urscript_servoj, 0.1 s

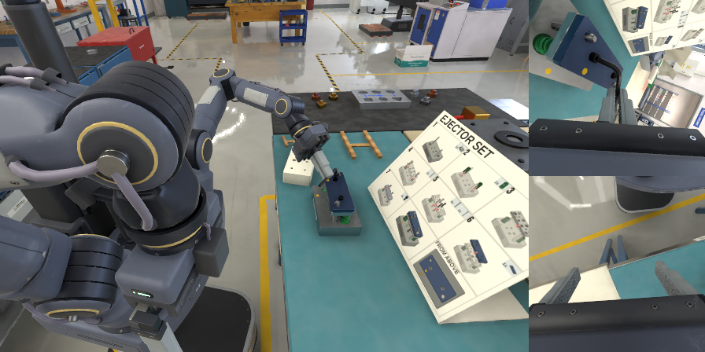R joints -18 -10 -1 103 -19 93 17, 302 -242 281, 0 0 -100, 0 100 0, 110. L joints 90 60 99 123 -53 35 -108, 445 213 140, 57 -66 -49, 45 -26 86, 5. Torso joints 480. Base. Camera 424 -384 589, -19 76 -62, 97 22 -2
servoj([-0.3121, -0.1774, -0.0155, 1.7959, -0.3376, 1.6273, 0.2957]) # right
rq_move(0) # right
servoj([1.5717, 1.0437, 1.7272, 2.1468, -0.9202, 0.6064, -1.8857]) # left
rq_move(243) # left
set_torso([0.480])
set_base([0.000, 0.000, 0.0000])

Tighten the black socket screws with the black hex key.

servoj([1.5658, 1.0427, 1.7407, 2.1330, -0.9075, 0.6346, -1.8968]) # left
rq_move(255) # left
set_base([0.000, 0.000, 0.0004])
